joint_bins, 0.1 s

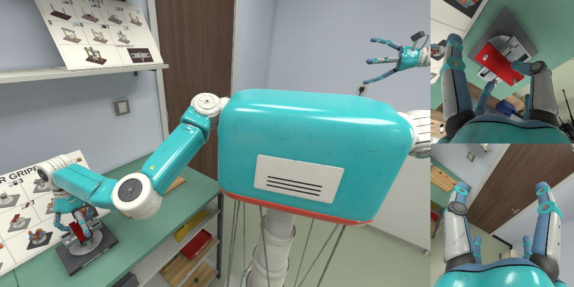R joints 43 56 20 120 -64 74 -90, 363 -235 620, 31 94 -14, 94 -33 -8, 126, tips 0 -73 123, 72 0 123, 0 72 123, -72 0 123. L joints -59 18 76 89 -120 95 -104, -255 650 129, -1 0 -100, 94 -35 -1, 45, tips 0 28 123, 81 0 120, 0 -30 123, -78 0 121. Torso joints 590. Base. Camera -559 65 668, 85 28 -45, 31 -95 1

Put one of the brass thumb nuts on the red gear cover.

128 128 128 128 128 128 128 255 128 128 128 128 128 128 128 128 128 128 128 128 127 129 131 130 129 132 129 99 128 128 128 130 128 126 128 128 128 126 128 127 128 128 128 128
